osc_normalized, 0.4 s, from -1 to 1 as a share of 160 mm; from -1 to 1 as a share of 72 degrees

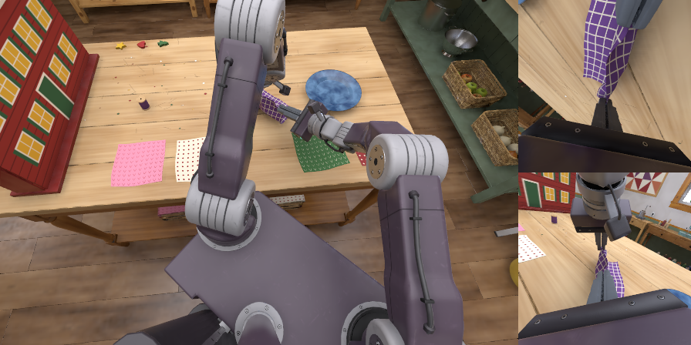R 456 327 72, 16 90 -40, 89 5 45, 2. L 454 475 64, 21 52 -82, -97 1 -24, 2. Camera -9 42 698, 34 28 -90, 64 -77 0

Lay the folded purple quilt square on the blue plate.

[-0.243, 0.003, -0.185, -0.103, -0.152, 0.145, 0.99, -0.237, 0.004, -0.185, -0.023, 0.039, -0.004, 1.00]
